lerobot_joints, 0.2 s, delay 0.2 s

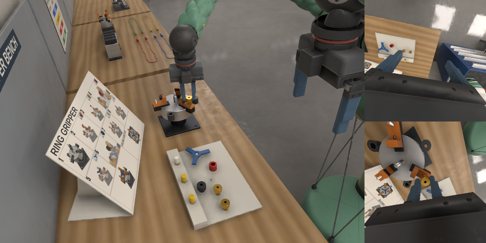R joints 129 33 -131 100 -60 69 155, 793 -167 153, 0 0 -100, -97 25 0, 24. L joints 140 54 -115 109 121 -98 51, 655 302 376, 0 0 -100, 0 100 0, 110. Torso joints 551. Camera 964 657 686, -13 -78 -61, -97 24 -10
{"right_j1.pos": 128.6, "right_j2.pos": 32.7, "right_j3.pos": -131.1, "right_j4.pos": 100.1, "right_j5.pos": -60.5, "right_j6.pos": 69.3, "right_j7.pos": 154.6, "right_grip.pos": 22, "left_j1.pos": 139.7, "left_j2.pos": 54.0, "left_j3.pos": -114.5, "left_j4.pos": 108.6, "left_j5.pos": 121.2, "left_j6.pos": -97.5, "left_j7.pos": 50.5, "left_grip.pos": 100, "t1.pos": 550.9}

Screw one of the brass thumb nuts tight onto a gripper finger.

{"right_j1.pos": 128.5, "right_j2.pos": 32.7, "right_j3.pos": -130.9, "right_j4.pos": 100.0, "right_j5.pos": -60.2, "right_j6.pos": 69.5, "right_j7.pos": 154.3, "right_grip.pos": 31, "left_j1.pos": 139.7, "left_j2.pos": 54.0, "left_j3.pos": -114.5, "left_j4.pos": 108.6, "left_j5.pos": 121.2, "left_j6.pos": -97.5, "left_j7.pos": 50.5, "left_grip.pos": 100, "t1.pos": 551.0}
